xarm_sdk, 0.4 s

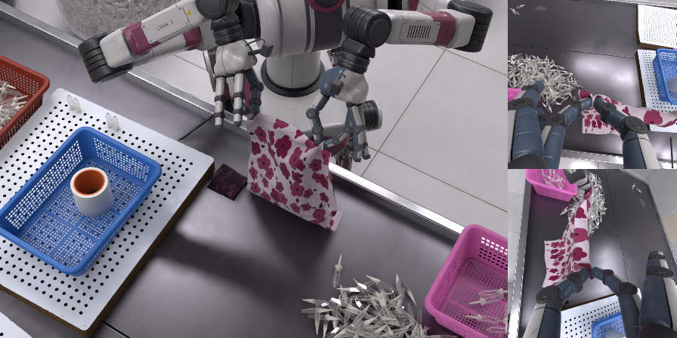R 591 -257 359, 68 13 -72, 60 -67 45, 0, tips 0 -12 144, 23 88 141, 0 5 147, -23 87 141. L 709 -133 376, 51 -45 -73, -67 -74 -2, 0, tips 0 11 145, 23 -78 145, 0 -7 147, -23 -83 143. Camera 1616 -485 1647, -56 13 -82, 23 97 0
right.set_servo_cartesian([591.2, -257.3, 358.9, 148.2, -31.9, 60.1])
right.set_gripper_position(0)
right.move_thumb(0.0, -12.5, 144.4)
right.move_index(23.0, 87.7, 140.9)
right.move_middle(0.0, 4.8, 146.7)
right.move_ring(-23.0, 87.1, 141.2)
left.set_servo_cartesian([708.6, -133.4, 376.2, -178.5, -42.7, -43.2])
left.set_gripper_position(0)
left.move_thumb(0.0, 10.6, 144.8)
left.move_index(23.0, -77.6, 145.0)
left.move_middle(0.0, -6.5, 147.1)
left.move_ring(-23.0, -83.5, 143.4)

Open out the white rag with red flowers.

right.set_servo_cartesian([633.4, -300.8, 298.8, 153.1, -25.8, 59.6])
right.move_thumb(0.0, -0.1, 139.0)
right.move_index(23.0, 89.4, 139.4)
right.move_middle(0.0, -15.0, 135.9)
right.move_ring(-23.0, 87.0, 141.3)
left.set_servo_cartesian([750.5, -177.7, 315.6, -178.3, -41.7, -43.0])
left.move_thumb(0.0, -2.2, 139.2)
left.move_index(23.0, -77.3, 145.1)
left.move_middle(0.0, 14.3, 136.7)
left.move_ring(-23.0, -88.4, 139.9)
